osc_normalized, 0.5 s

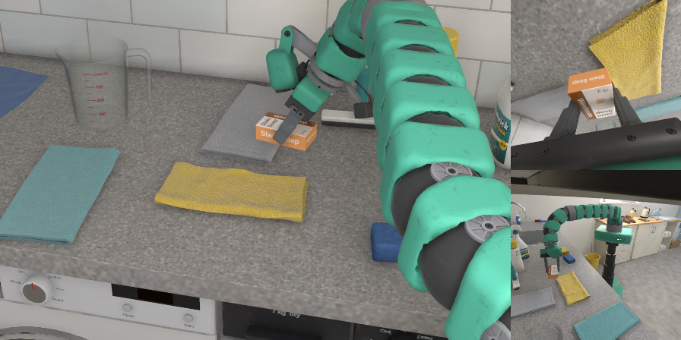R 808 -227 97, 41 25 -88, -53 85 0, 49. Camera -187 475 827, 70 -45 -56, -53 -85 1

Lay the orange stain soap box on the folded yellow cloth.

[0.012, 0.533, -0.209, 0.027, -0.028, 0.371, 0.28]
